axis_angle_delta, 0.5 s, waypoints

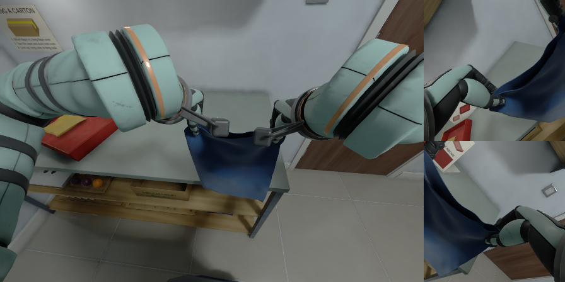R 426 -79 1072, 14 1 -99, 99 6 14, 0, tips 12 33 106, 19 42 105, 3 42 106. L 424 83 1083, 14 0 -99, -99 4 -14, 0, tips 13 -30 106, 14 -43 105, 4 -41 107. Base. Head 8 36. Camera 179 12 1310, 67 11 -73, 13 -99 -3

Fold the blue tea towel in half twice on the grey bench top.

right thumb: 0.3 2.4 -1.0; index: -0.3 -1.3 -0.6; middle: 0.1 -0.7 -0.4
left position: 0.0 0.0 0.0; thumb: 0.2 -2.4 -0.9; index: 0.2 1.2 -0.6; middle: -0.1 0.9 -0.6
base: 0.0 0.0 0.0
